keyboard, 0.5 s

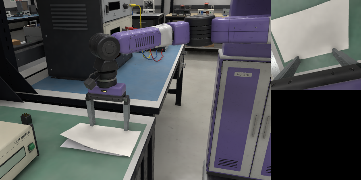R -93 403 679, 0 100 0, -96 0 26, 110. Camera 1256, -1 38 92, 100 1 0

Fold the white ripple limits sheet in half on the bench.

> f1
